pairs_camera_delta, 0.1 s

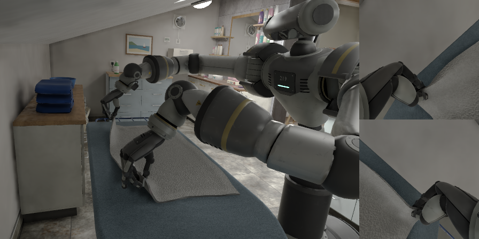R -276 -9 1042, -2 96 27, -94 8 -34, 0, tips 12 29 103, 18 39 105, 4 40 106, -10 38 102, -23 40 92. L -92 129 562, -2 96 27, 94 -8 33, 1, tips 12 -24 104, 18 -37 104, 3 -39 106, -11 -38 102, -23 -70 92. Camera 1206, 7 -97 -25

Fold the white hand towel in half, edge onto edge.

R: position x=+29 y=-41 z=-1 rotation rx=-0.5 ry=+0.4 rz=+0.5 thumb thumb_x=+4 thumb_y=+28 thumb_z=-13 index index_x=-2 index_y=-15 index_z=-8 middle middle_x=+0 middle_y=-10 middle_z=-6 ring ring_x=+0 ring_y=+1 ring_z=+0 little little_x=+0 little_y=+0 little_z=+0 | L: position x=+29 y=-41 z=-1 rotation rx=+0.7 ry=+0.2 rz=-0.4 grip=-1 thumb thumb_x=+4 thumb_y=-32 thumb_z=-14 index index_x=-2 index_y=+14 index_z=-8 middle middle_x=+1 middle_y=+9 middle_z=-6 ring ring_x=+0 ring_y=+0 ring_z=+0 little little_x=+0 little_y=+0 little_z=+0
